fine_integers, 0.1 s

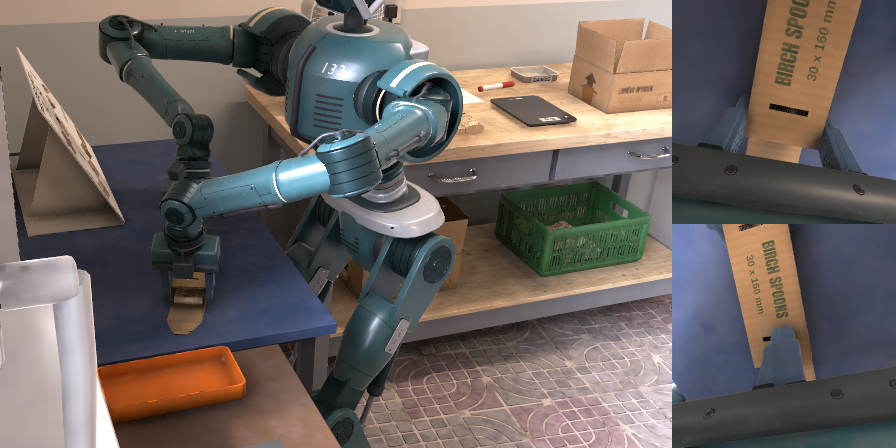R 371 -17 59, 20 33 -92, 79 -61 -5, 0. L 442 84 25, -17 -22 -96, -78 63 0, 61. Base. Camera 1181 1336 888, -58 -68 -44, -78 63 6
37075,-1731,5904,-26005,-12531,-4821,0,44227,8434,2456,12455,-26010,1769,6109,0,0,0

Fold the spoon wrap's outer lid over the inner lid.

36502,-2699,7176,-26344,-12756,-4108,35,44257,8462,2468,12431,-26016,1734,5299,-1,-3,0
